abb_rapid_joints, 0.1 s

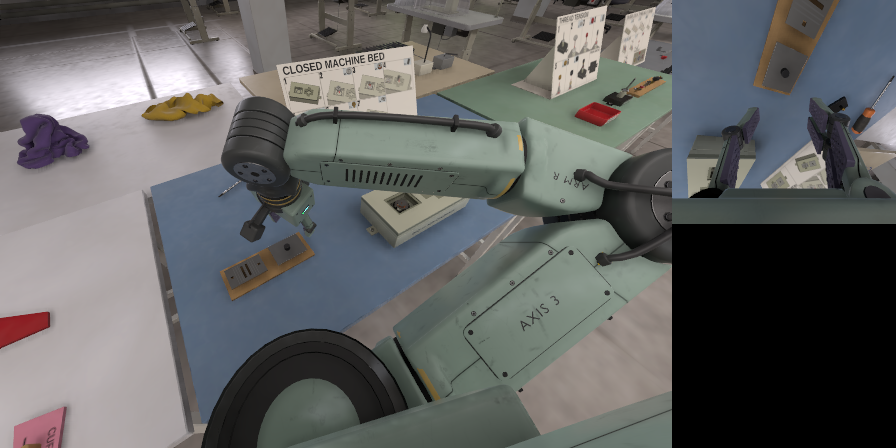R joints 79 109 -60 144 104 -87 117, 557 -9 117, 36 -6 -93, 69 69 22, 63. Torso joints 617. Base. Head -13 51. Camera 231 -18 492, 62 -15 -77, -23 -97 0
MoveAbsJ [79.3,109.2,-60.0,143.7,104.3,-86.7,117.3], vmax, fine, tool0;
g_MoveTo 62.5;
Set_torso [617.4];
Set_base [0.0,0.0,0.0];
Set_head [-13.5,50.7];

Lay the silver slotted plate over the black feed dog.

MoveAbsJ [66.5,110.2,-63.4,139.8,110.5,-89.4,135.2], vmax, fine, tool0;
Set_base [0.1,0.2,0.0];
Set_head [-13.4,50.7];
